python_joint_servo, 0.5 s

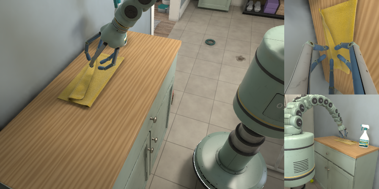R joints 57 20 17 15 -22 7 -109, 192 -722 998, 12 -57 -81, 84 50 -22, 41, tips 0 -27 191, 25 -8 191, 16 22 191, -15 21 192, -25 -8 191. Torso joints 229. Camera 703 -298 1484, -62 -27 -74, -38 93 -3
arm.servo_j([0.986, 0.347, 0.299, 0.261, -0.387, 0.126, -1.895])
arm.gripper.move(0.041)
arm.move_thumb(0.000, -0.027, 0.191)
arm.move_index(0.025, -0.008, 0.191)
arm.move_middle(0.016, 0.022, 0.191)
arm.move_ring(-0.015, 0.021, 0.192)
arm.move_little(-0.025, -0.008, 0.191)
torso.move(0.229)

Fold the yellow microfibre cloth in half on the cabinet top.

arm.servo_j([1.051, 0.324, 0.137, 0.344, -0.550, 0.037, -1.619])
arm.move_middle(0.016, 0.022, 0.192)
arm.move_ring(-0.016, 0.021, 0.192)
